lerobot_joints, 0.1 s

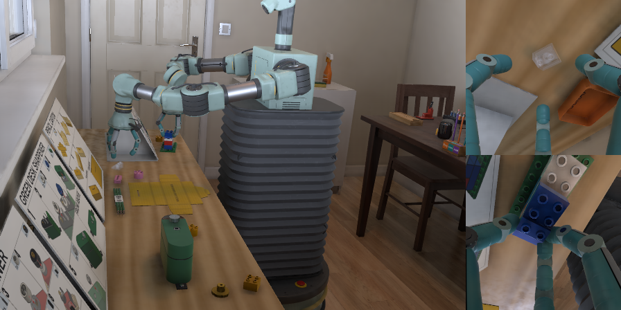R joints 81 37 -90 120 -135 110 58, 416 -145 70, 1 -2 -100, -98 18 -1, 19, tips 0 -37 147, 6 5 146, -5 5 145. L joints 77 12 -76 59 -143 107 76, 637 77 63, 8 -3 -100, 42 91 0, 76, tips 0 46 147, 40 -23 147, -40 -23 146. Torso joints 258. Base. Camera 686 1840 598, -25 -92 -29, -97 24 7
{"right_j1.pos": 80.8, "right_j2.pos": 36.7, "right_j3.pos": -89.8, "right_j4.pos": 119.8, "right_j5.pos": -135.3, "right_j6.pos": 110.0, "right_j7.pos": 58.2, "right_grip.pos": 13, "right_thumb_x.pos": 0.0, "right_thumb_y.pos": -36.6, "right_thumb_z.pos": 146.5, "right_index_x.pos": 6.3, "right_index_y.pos": 5.5, "right_index_z.pos": 145.9, "right_middle_x.pos": -5.0, "right_middle_y.pos": 5.0, "right_middle_z.pos": 144.8, "left_j1.pos": 77.4, "left_j2.pos": 11.6, "left_j3.pos": -76.1, "left_j4.pos": 58.8, "left_j5.pos": -142.8, "left_j6.pos": 107.3, "left_j7.pos": 76.3, "left_grip.pos": 54, "left_thumb_x.pos": 0.0, "left_thumb_y.pos": 46.4, "left_thumb_z.pos": 146.6, "left_index_x.pos": 39.5, "left_index_y.pos": -23.0, "left_index_z.pos": 146.6, "left_middle_x.pos": -39.7, "left_middle_y.pos": -23.4, "left_middle_z.pos": 146.5, "t1.pos": 257.6, "forward.pos": 0.0, "left.pos": 0.0, "turn_left.pos": 0.0}

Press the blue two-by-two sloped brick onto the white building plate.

{"right_j1.pos": 80.5, "right_j2.pos": 36.6, "right_j3.pos": -90.0, "right_j4.pos": 119.6, "right_j5.pos": -135.6, "right_j6.pos": 109.7, "right_j7.pos": 58.3, "right_grip.pos": 11, "right_thumb_x.pos": 0.0, "right_thumb_y.pos": -12.6, "right_thumb_z.pos": 138.5, "right_index_x.pos": -15.7, "right_index_y.pos": -11.5, "right_index_z.pos": 127.9, "right_middle_x.pos": 15.0, "right_middle_y.pos": -9.0, "right_middle_z.pos": 128.8, "left_j1.pos": 77.4, "left_j2.pos": 11.6, "left_j3.pos": -76.1, "left_j4.pos": 58.7, "left_j5.pos": -142.8, "left_j6.pos": 107.2, "left_j7.pos": 76.3, "left_grip.pos": 54, "left_thumb_x.pos": 0.0, "left_thumb_y.pos": 46.1, "left_thumb_z.pos": 146.6, "left_index_x.pos": 39.5, "left_index_y.pos": -23.4, "left_index_z.pos": 146.7, "left_middle_x.pos": -39.8, "left_middle_y.pos": -23.4, "left_middle_z.pos": 146.4, "t1.pos": 257.6, "forward.pos": 0.0, "left.pos": 0.2, "turn_left.pos": 0.0}
